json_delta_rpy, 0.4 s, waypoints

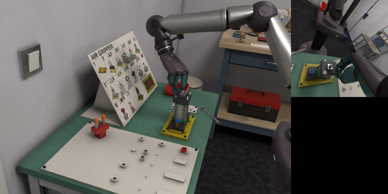R 515 -18 161, 0 0 -100, -86 50 0, 0, tips 15 40 124, 24 55 125, 6 53 125, -10 43 56, -22 42 51. Base. Camera 344 881 588, 27 -85 -46, -94 -33 6

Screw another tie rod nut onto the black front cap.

{"arm": {"position": {"x": 0.4, "y": -0.3, "z": 3.5}, "rotation": {"roll": -0.1, "pitch": 0.0, "yaw": 0.0}, "thumb": {"thumb_x": 0.7, "thumb_y": 9.5, "thumb_z": -3.1}, "index": {"index_x": -1.5, "index_y": -5.7, "index_z": -2.0}, "middle": {"middle_x": -0.1, "middle_y": -4.7, "middle_z": -2.1}, "ring": {"ring_x": -0.1, "ring_y": -0.3, "ring_z": 0.1}, "little": {"little_x": 0.6, "little_y": -0.8, "little_z": 0.6}}}
